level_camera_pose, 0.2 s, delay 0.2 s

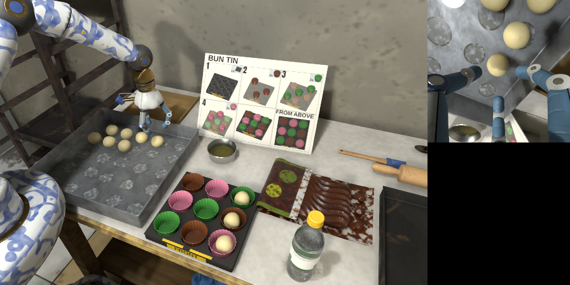R -225 617 832, 0 100 0, 36 -1 93, 54, tips 0 -35 146, 30 17 146, -30 17 146. Base. Camera 706, -2 64 77, 100 3 0
R444654458500600500536499593054t500500500i500500500m500500500 B500500500

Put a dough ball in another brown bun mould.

R444667458500600500536499593054
